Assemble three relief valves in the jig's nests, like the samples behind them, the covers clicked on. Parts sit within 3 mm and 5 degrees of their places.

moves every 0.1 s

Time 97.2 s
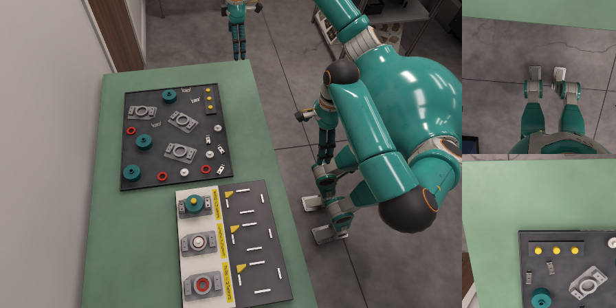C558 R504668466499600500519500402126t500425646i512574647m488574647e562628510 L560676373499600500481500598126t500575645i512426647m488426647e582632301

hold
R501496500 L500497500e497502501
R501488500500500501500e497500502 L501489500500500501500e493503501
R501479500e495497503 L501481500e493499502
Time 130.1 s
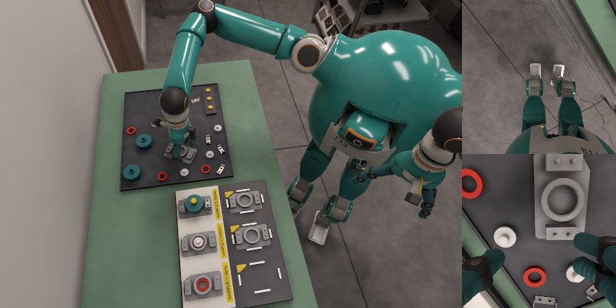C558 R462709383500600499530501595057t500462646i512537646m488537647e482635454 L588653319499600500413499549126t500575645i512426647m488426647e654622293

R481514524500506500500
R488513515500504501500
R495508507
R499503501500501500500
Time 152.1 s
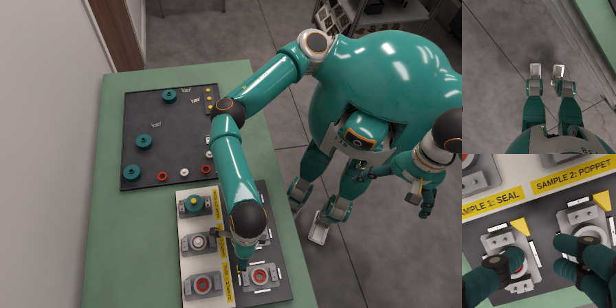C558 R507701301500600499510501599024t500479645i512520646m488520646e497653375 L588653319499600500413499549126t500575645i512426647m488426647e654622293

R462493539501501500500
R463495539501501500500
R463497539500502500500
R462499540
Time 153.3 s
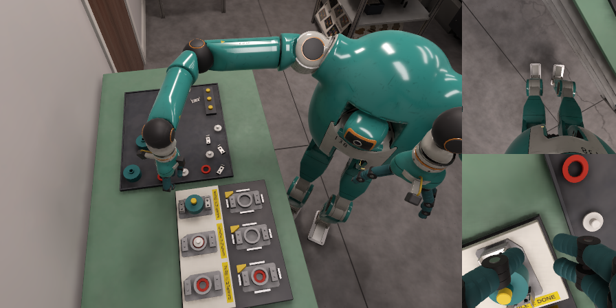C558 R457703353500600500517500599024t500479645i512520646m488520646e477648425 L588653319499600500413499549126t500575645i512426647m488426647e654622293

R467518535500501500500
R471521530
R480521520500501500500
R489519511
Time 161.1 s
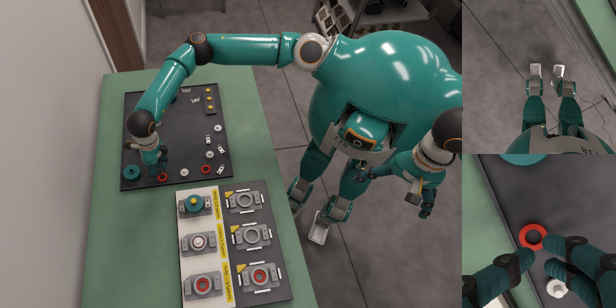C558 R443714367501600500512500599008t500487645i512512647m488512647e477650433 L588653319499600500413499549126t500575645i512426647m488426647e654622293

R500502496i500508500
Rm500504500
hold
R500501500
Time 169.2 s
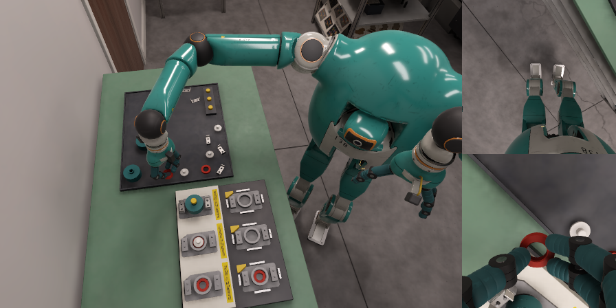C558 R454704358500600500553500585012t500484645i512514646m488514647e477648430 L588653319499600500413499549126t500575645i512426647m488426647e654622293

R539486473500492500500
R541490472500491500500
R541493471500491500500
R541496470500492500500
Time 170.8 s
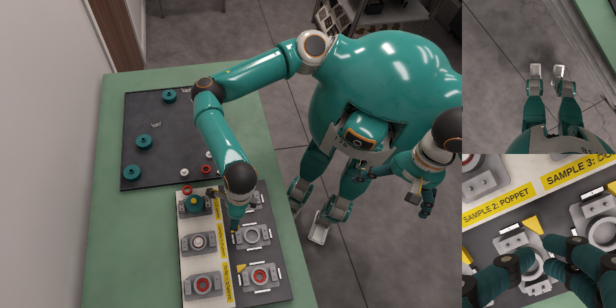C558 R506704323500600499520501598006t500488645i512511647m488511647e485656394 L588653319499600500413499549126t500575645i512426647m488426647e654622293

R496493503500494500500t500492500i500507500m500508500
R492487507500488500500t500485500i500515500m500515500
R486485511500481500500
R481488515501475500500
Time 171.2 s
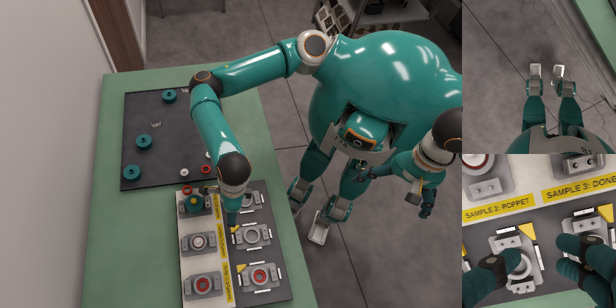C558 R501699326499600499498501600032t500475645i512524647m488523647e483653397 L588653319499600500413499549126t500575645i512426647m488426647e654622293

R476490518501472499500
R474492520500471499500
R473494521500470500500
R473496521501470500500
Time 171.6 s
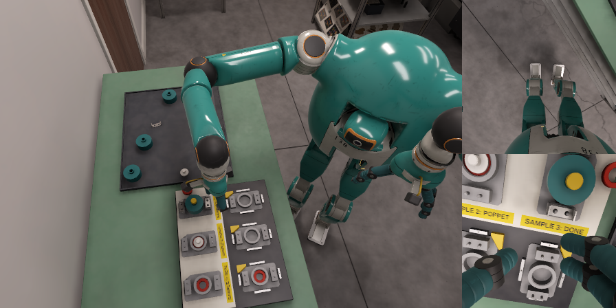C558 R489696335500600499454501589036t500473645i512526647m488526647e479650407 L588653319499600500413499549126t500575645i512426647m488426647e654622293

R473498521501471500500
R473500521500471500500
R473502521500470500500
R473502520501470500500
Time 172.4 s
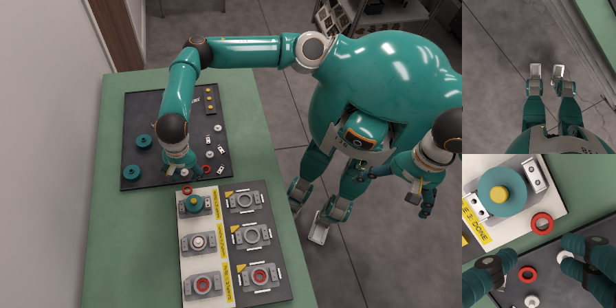C558 R466699352501600500402501521036t500473645i512526647m488526647e477647425 L588653319499600500413499549126t500575645i512426647m488426647e654622293

R487511510500478501500
R491511507500485501500
R496507504501492500500
R499502501
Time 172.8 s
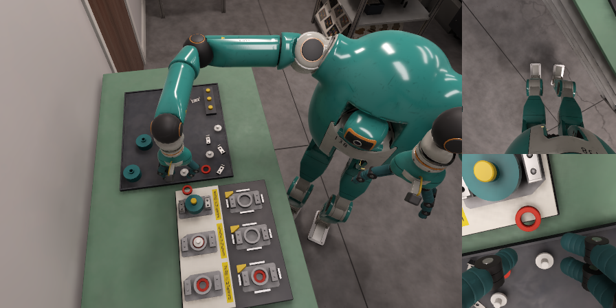C558 R463702355500600500400500501036t500473645i512526647m488526647e477647428 L588653319499600500413499549126t500575645i512426647m488426647e654622293

hold
hold
R501502498503509501500t500497500i500503500m500503500
R502505497506518501500
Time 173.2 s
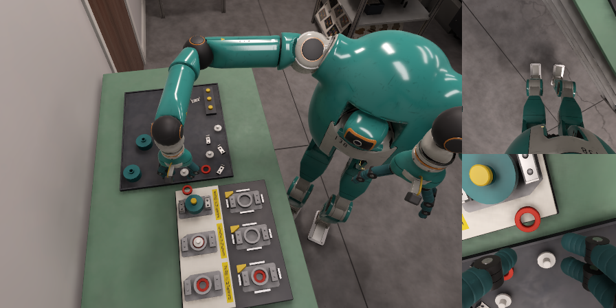C558 R463703354500600504401499510038t500472645i512527647m488527647e477648427 L588653319499600500413499549126t500575645i512426647m488426647e654622293

R502505497508524500500
R501504497508526500500
R500504498509527499500
R500503498509528498500
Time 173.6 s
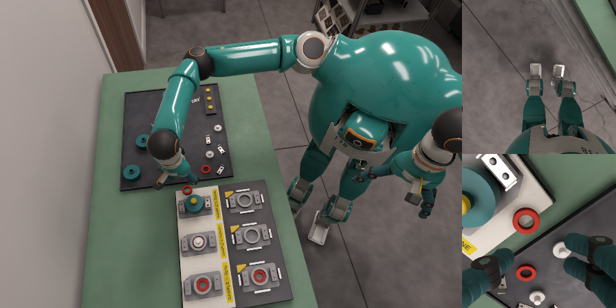C558 R464705354505599516413497549041t500470645i512529647m488529647e477650418 L588653319499600500413499549126t500575645i512426647m488426647e654622293

R501503498509528497500e503497481
R501503498509528496500
R500503498508529495500e503495483
R500504499508529494500
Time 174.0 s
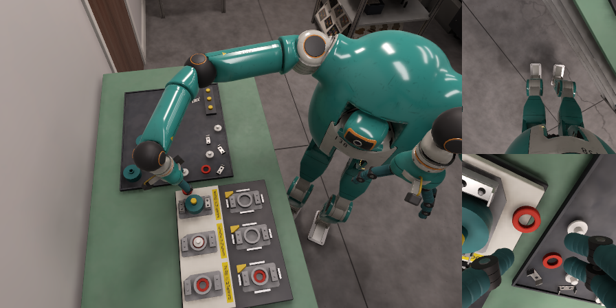C558 R464706353521595523442493581042t500470645i512529647m488529647e479649410 L588653319499600500413499549126t500575645i512426647m488426647e654622293

R499502499507529494500
R499503500506529493500
R500504500505529492500
R500504500504529491500
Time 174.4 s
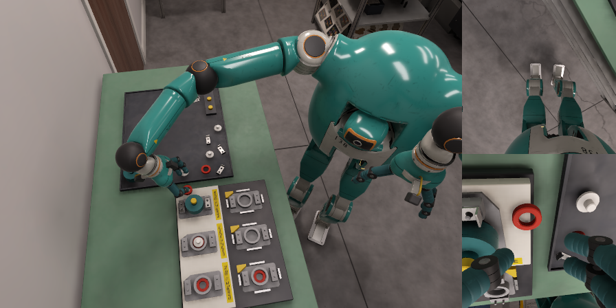C558 R465707353541589518481489598042t500470645i512529647m488529647e480652406 L588653319499600500413499549126t500575645i512426647m488426647e654622293

R499504500503529490500
R499503500502529490500
R500503501501529491500
R500503502500529491500
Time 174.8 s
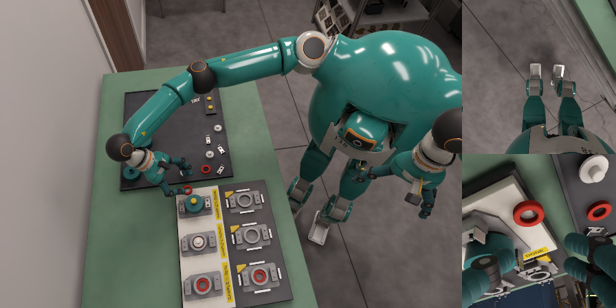C558 R465709352558582497524486596042t500470645i512529647m488529647e479655410 L588653319499600500413499549126t500575645i512426647m488426647e654622293

R500503502499529490500
R500503501498529490500
R500504501497529491500
R501504501495529492500
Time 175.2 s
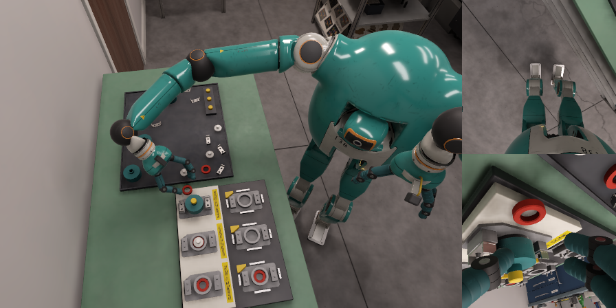C558 R465710352561572467561483577042t500470645i512529647m488529647e477658425 L588653319499600500413499549126t500575645i512426647m488426647e654622293

R502503502494528492500
R502503502494528492500
R502504500493527493500
R503504500492527495500
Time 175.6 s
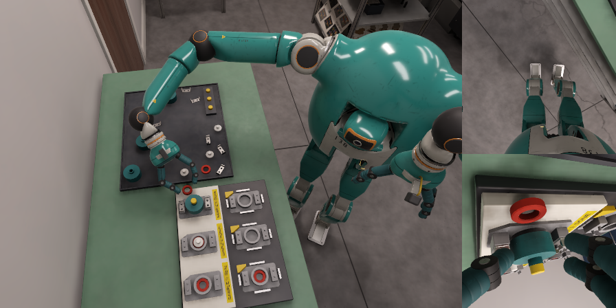C558 R465711352548561437586480547042t500470645i512529647m488529647e479655445 L588653319499600500413499549126t500575645i512426647m488426647e654622293

R503505500493525496500
R503505500494520496500
R502504500496512498500
hold
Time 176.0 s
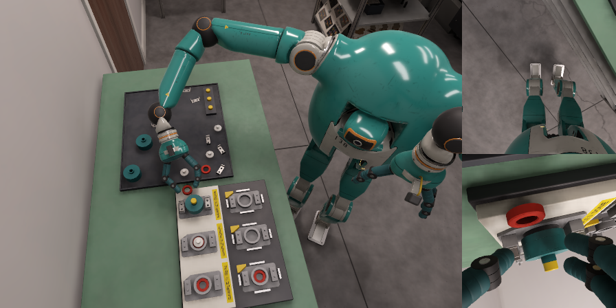C558 R466713352533555423595479525042t500470645i512529647m488529647e481651456 L588653319499600500413499549126t500575645i512426647m488426647e654622293

hold
hold
R498505502499499500500
R496510504
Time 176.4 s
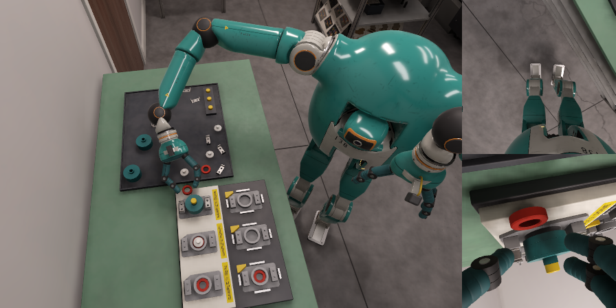C558 R465714352533554423594479526042t500470645i512529647m488529647e481652456 L588653319499600500413499549126t500575645i512426647m488426647e654622293

R497512503
R499511501
R500509500
R500506500
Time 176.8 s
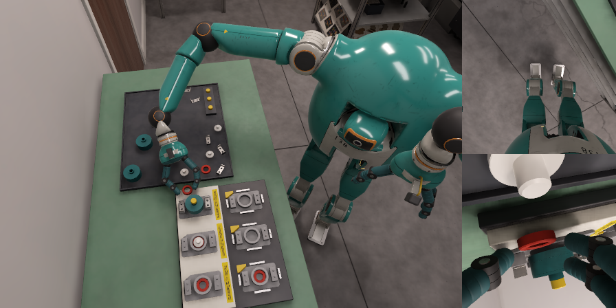C558 R465718353533554423594479526041t500471645i512529647m488529647e481655456 L588653319499600500413499549126t500575645i512426647m488426647e654622293

hold
hold
R500502500500500501500t500507501i500491500m500491500
R500502500499500501500t500511501i500488500m500488500
Rt500506500i500495500m500495500
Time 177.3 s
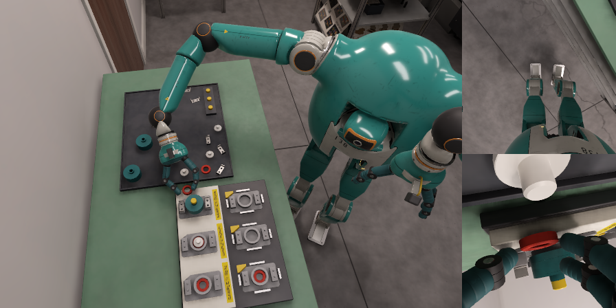C558 R465719353532554422595481526030t500476646i512523647m488523647e481656456 L588653319499600500413499549126t500575645i512426647m488426647e654622293

R501502500500500500500t500505499i500496499m500496499
Rt500504498i500496498m500497498
Rt500505499i500494499m500496499
Rt500504499i500495499
R500501501
R500499500m500499500
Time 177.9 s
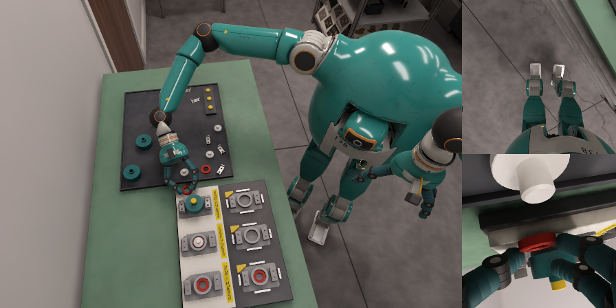C558 R465719353532553422595481526023t500479645i512522647m488517646e481656456 L588653319499600500413499549126t500575645i512426647m488426647e654622293

R500497500
R500494500
R500493500
R500492500
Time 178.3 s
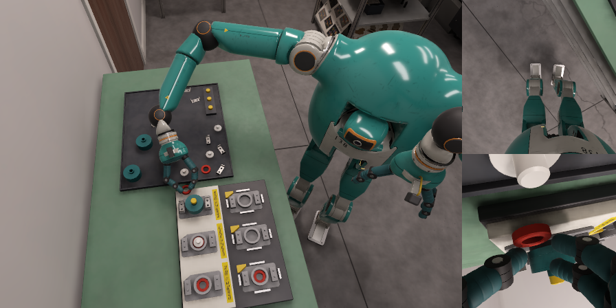C558 R465717353532554422595481526018t500482645i512518646m488516646e481654456 L588653319499600500413499549126t500575645i512426647m488426647e654622293

R500490500t500501500
R500493500t500500501i500499501m500500501
Rt500501500m500499500
Rt500502500i500499500
Rt500501500
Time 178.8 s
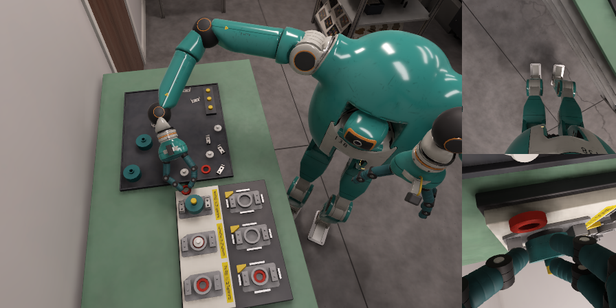C558 R465714353532554422595481526016t500483645i512517647m488516646e482652457 L588653319499600500413499549126t500575645i512426647m488426647e654622293

R500500500500499500500t500494501i500505500m500506501
R499500500499495501500t500487501i500512501m500513501
R498501500499492503500
R498501500499490503500i500508500m500508500
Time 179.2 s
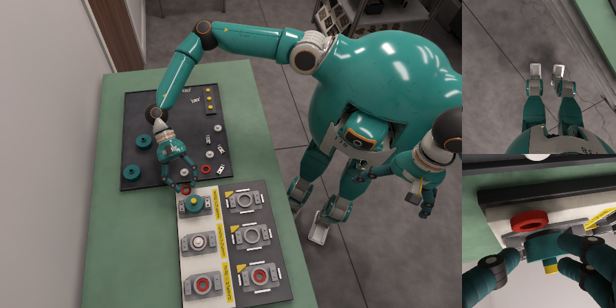C558 R464714353536554424593483533035t500473646i512525647m488525647e481654455 L588653319499600500413499549126t500575645i512426647m488426647e654622293

R499500500499489502500
R498501500499489502500
R498501500498490503500
R499500500498490503500
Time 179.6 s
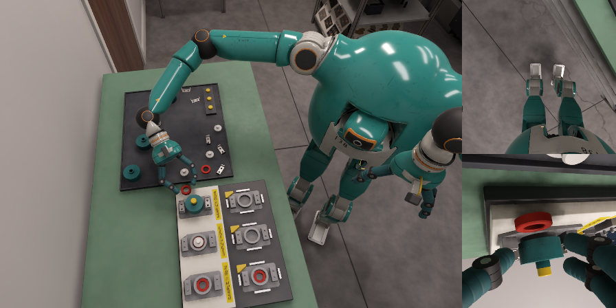C558 R464714353547553429587488548041t500471646i512528647m488528647e480659450 L588653319499600500413499549126t500575645i512426647m488426647e654622293

R499501500499490502500
R499504499500494501500
R499507499
R500509500
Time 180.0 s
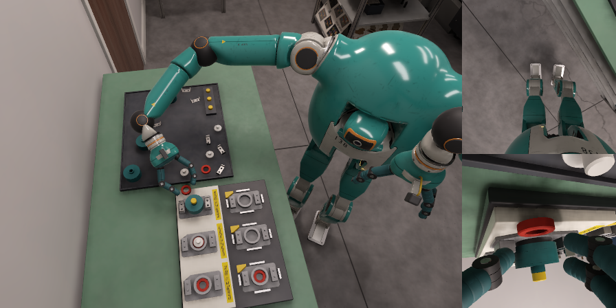C558 R464716353552554434582490556041t500471646i512529647m488528647e479662446 L588653319499600500413499549126t500575645i512426647m488426647e654622293

R500508500
R500507500
R500505500
hold
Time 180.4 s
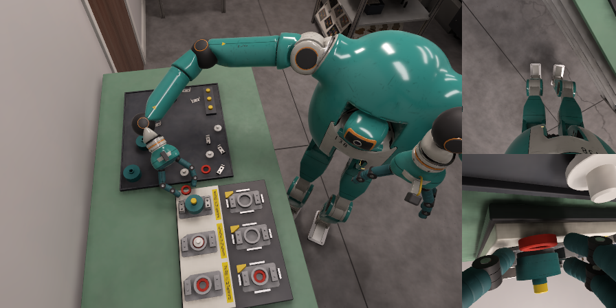C558 R464719353552554434582490556041t500471646i512529647m488528647e480664445 L588653319499600500413499549126t500575645i512426647m488426647e654622293

hold
hold
R500501499t500509500i500492500m500491500
Rt500502500i500499500m500499500
R500501499t500505498i500496499m500496499
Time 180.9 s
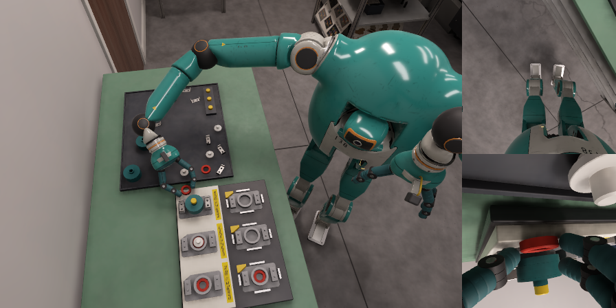C558 R464719352552554434582490556033t500475646i512525647m488525647e480664445 L588653319499600500413499549126t500575645i512426647m488426647e654622293

Rt500505498i500496499m500496499
hold
hold
Rt500501500i500498500m500499500
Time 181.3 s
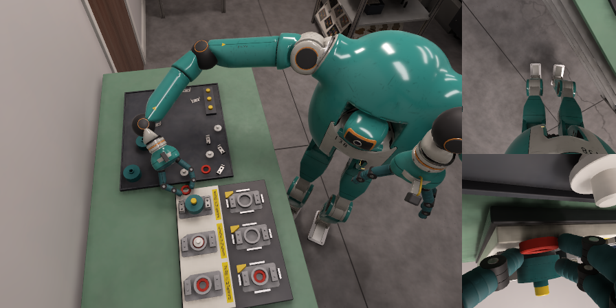C558 R464719352552554434582490556027t500478644i512523646m488521646e480664445 L588653319499600500413499549126t500575645i512426647m488426647e654622293

hold
hold
Rt500502500
hold
hold
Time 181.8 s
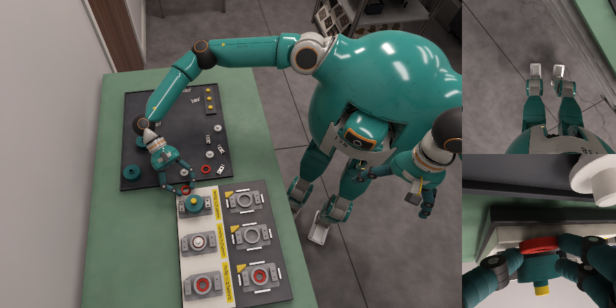C558 R464719352552554434582490556027t500478645i512523646m488521646e480664445 L588653319499600500413499549126t500575645i512426647m488426647e654622293

Ri500497500
hold
R500499500m500499500
R500497500i500497499
R500495500t500502500
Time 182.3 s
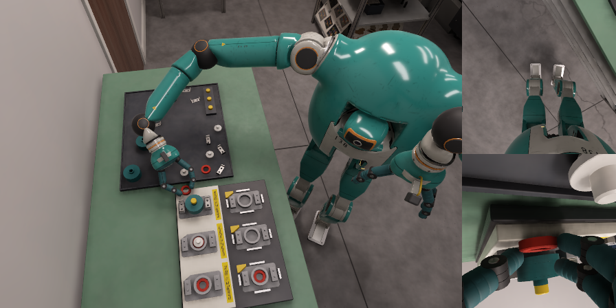C558 R464719352552554434582490556026t500479645i512522647m488520646e480664445 L588653319499600500413499549126t500575645i512426647m488426647e654622293

R501494500t500502500
R501492500t500502500i500498500
R500491500t500502500m500499500
R500494500t500502501m500498501
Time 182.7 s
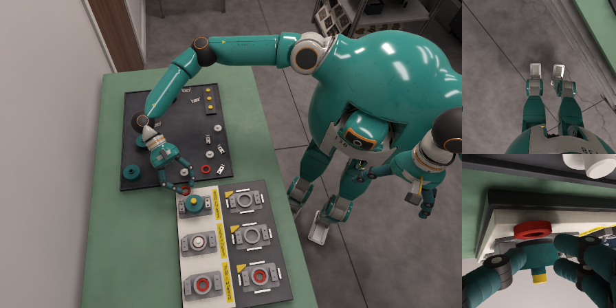C558 R464715352552554434582490556022t500481645i512520646m488520646e479662446 L588653319499600500413499549126t500575645i512426647m488426647e654622293

Rt500499501i500501501m500501501
Rt500503499i500498500m500498500
Rt500501500m500497500
Rt500502499i500499499m500498499
Rt500504499i500498499m500497499
Rt500499500i500498500m500499500
Rt500499501i500501501m500500501
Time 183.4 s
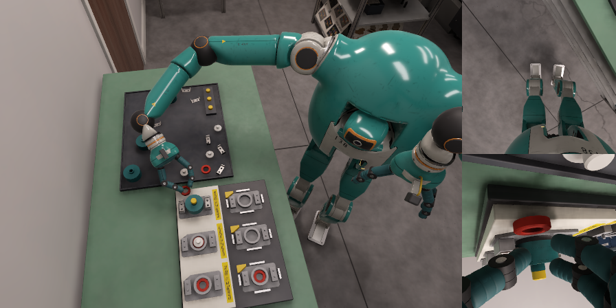C558 R464715352552554434582490556016t500484645i512518646m488516646e479662446 L588653319499600500413499549126t500575645i512426647m488426647e654622293

R499499499501500498500t500495501i500503501m500503501
R499498498502500497500t500492501i500507501m500507501
R499499498502500498500t500490500i500508500m500509500
R499502499m500508500
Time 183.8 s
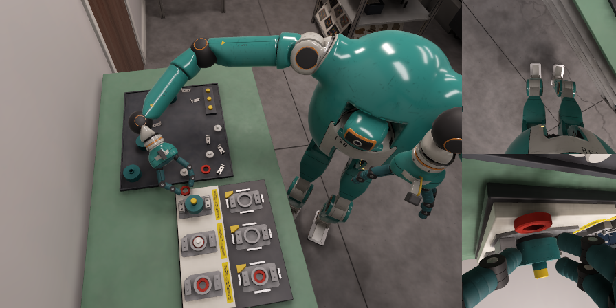C558 R464715352553554435582486556031t500475646i512524647m488523647e479662444 L588653319499600500413499549126t500575645i512426647m488426647e654622293

R500504500
R500505500
R500507500
R500508500
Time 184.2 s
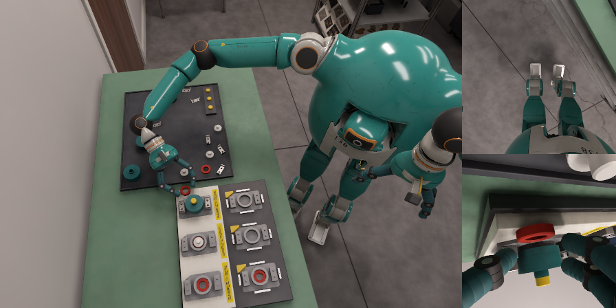C558 R464717352553554435582486556037t500473645i512527646m488527647e479663444 L588653319499600500413499549126t500575645i512426647m488426647e654622293

R500507500
R500504500
R500502500
hold
hold
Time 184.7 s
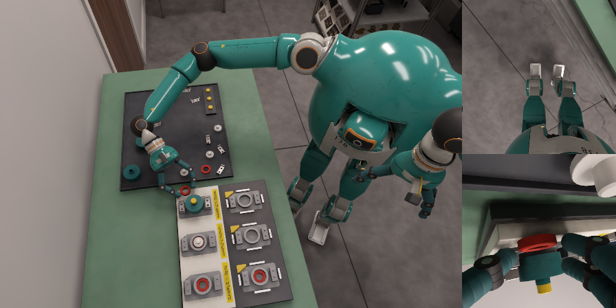C558 R464719352553554435582486556037t500473645i512527646m488527647e479665443 L588653319499600500413499549126t500575645i512426647m488426647e654622293

Ri500499500m500498500
R499501500t500505500i500495500m500494500
hold
Ri500495500m500494500
Rt500505500i500495500
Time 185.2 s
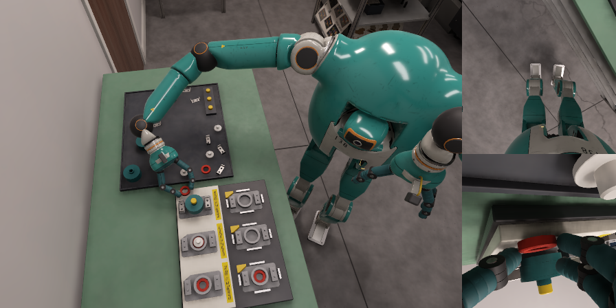C558 R463719352553554435582486555028t500477645i512522647m488521647e479665443 L588653319499600500413499549126t500575645i512426647m488426647e654622293

Rt500502499i500499499m500498499
hold
Rt500502499i500497499m500498499
Rt500502500
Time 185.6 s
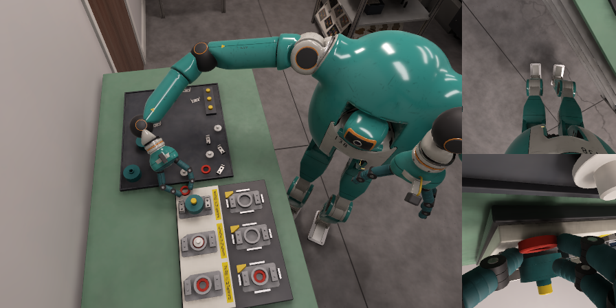C558 R463719352553554435582486556025t500478645i512522646m488518646e479665443 L588653319499600500413499549126t500575645i512426647m488426647e654622293

R499500499
R497500499
R495500499
R494500499
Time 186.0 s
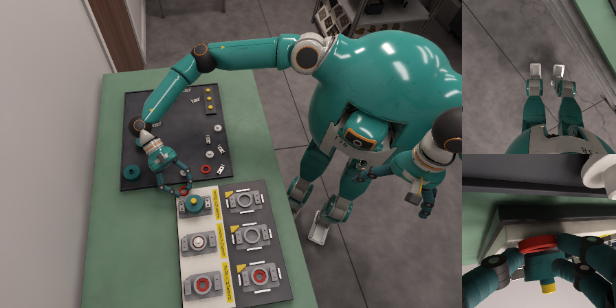C558 R462719351553554435582486556025t500478645i512522646m488518646e479665442 L588653319499600500413499549126t500575645i512426647m488426647e654622293

R494500499
R493500499
R494500499
R496500499
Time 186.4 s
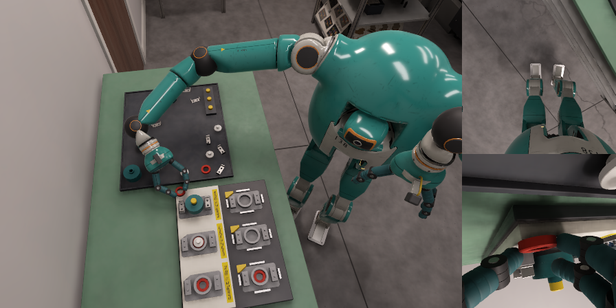C558 R459719351553554435582486556025t500478645i512522646m488518646e479666440 L588653319499600500413499549126t500575645i512426647m488426647e654622293

R498500499
hold
hold
Ri500498500
Rt500501500i500499500
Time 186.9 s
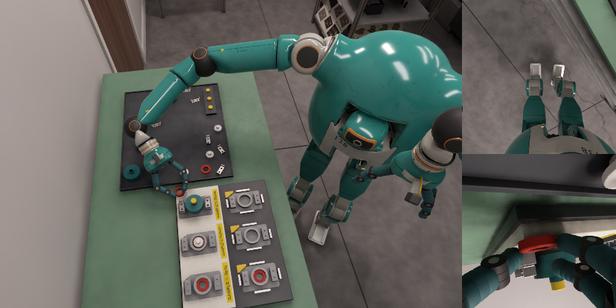C558 R459719351553554435582486556025t500478645i512522647m488518646e479666439 L588653319499600500413499549126t500575645i512426647m488426647e654622293

Rt500499500i500501500m500501500
Rt500498500i500502500m500503500
Rt500496500i500504500m500504500
hold
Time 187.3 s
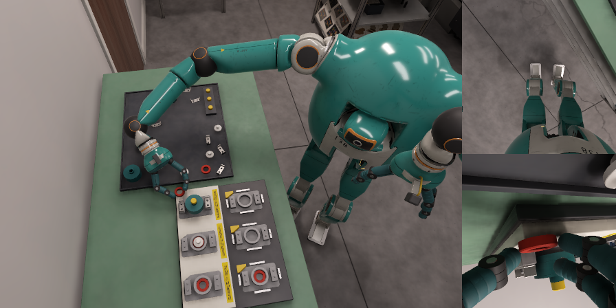C558 R459719351553554435582486556030t500475646i512525647m488520646e479666439 L588653319499600500413499549126t500575645i512426647m488426647e654622293

Ri500501500m500504500
Rm500504501
hold
R500501500501498499500
R499501500502495498500
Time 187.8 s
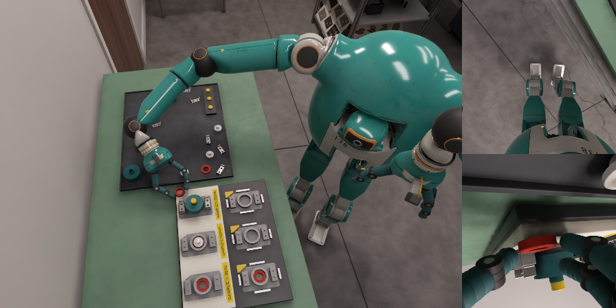C558 R459719351555554436581485556034t500474646i512525647m488524647e479667438 L588653319499600500413499549126t500575645i512426647m488426647e654622293

R499501499502495497500m500501500
R500502499502495497500
R499502500503495498500
R499501500503495498500
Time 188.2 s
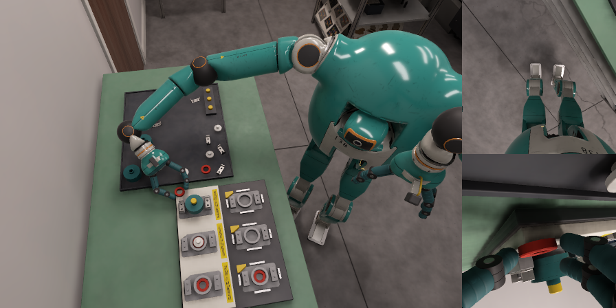C558 R459720351561554442576480562034t500474646i512525647m488525647e479669430 L588653319499600500413499549126t500575645i512426647m488426647e654622293

hold
hold
hold
R501501499t500504500i500496500m500495500
Rt500505500i500495500
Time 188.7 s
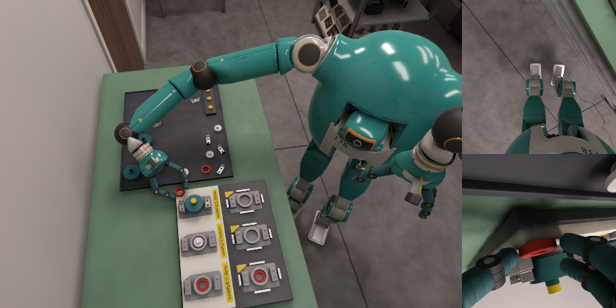C558 R459720351563554445574478564033t500474646i512525647m488525647e479669427 L588653319499600500413499549126t500575645i512426647m488426647e654622293

Rt500502500i500495500m500495500
R501500499500499500500t500499500i500495500m500494500
Rt500503499i500499499m500499499
Rt500507498i500498499m500498499
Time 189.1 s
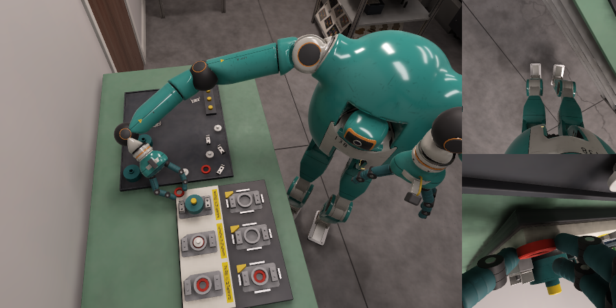C558 R459720350564554445574479564028t500475646i512521647m488518647e479669426 L588653319499600500413499549126t500575645i512426647m488426647e654622293

hold
hold
Rt500505499i500496499
Rt500504499
R501499501
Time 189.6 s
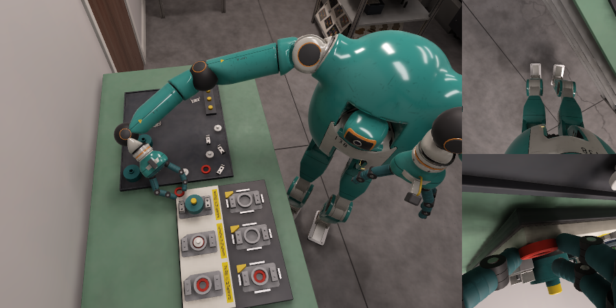C558 R459720350564554445574479564026t500477645i512522646m488518646e479669426 L588653319499600500413499549126t500575645i512426647m488426647e654622293

R501498501
R501495500
R500492500
R500490500t500503499i500497499
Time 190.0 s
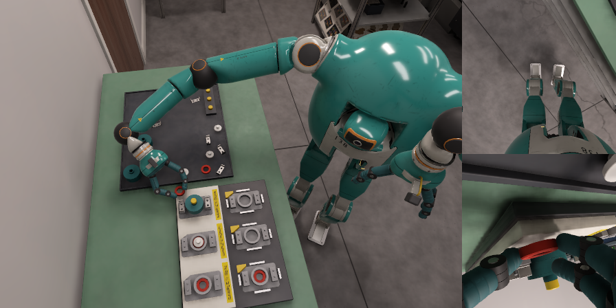C558 R459718350564554445574478564025t500478645i512522646m488518646e479668427 L588653319499600500413499549126t500575645i512426647m488426647e654622293

R500490500
R500494500
Rt500502500i500496499
hold
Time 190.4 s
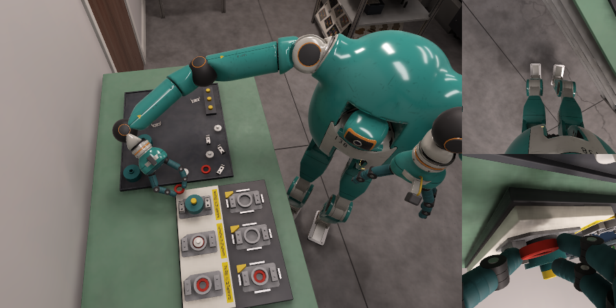C558 R459715350564554445574478564025t500478645i512522646m488518646e479667428 L588653319499600500413499549126t500575645i512426647m488426647e654622293

hold
R498495503504501504500
R497491507509502510500
R495490511514503516500
